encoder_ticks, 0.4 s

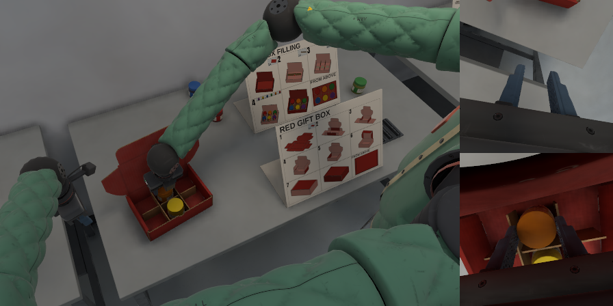R joints 78 2 -119 80 -112 62 -72, 742 176 75, 20 -7 -98, -32 -95 0, 52. L joints 89 58 -115 93 96 -61 -76, 774 423 217, -4 -13 -99, -95 31 0, 32. Torso joints 927. Base. Camera 227 562 1076, 34 -50 -80, -80 -60 4
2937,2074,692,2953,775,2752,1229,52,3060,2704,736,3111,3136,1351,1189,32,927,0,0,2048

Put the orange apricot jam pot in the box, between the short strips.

2931,2073,690,2947,771,2747,1230,42,3060,2703,736,3111,3137,1351,1189,32,927,0,0,2048
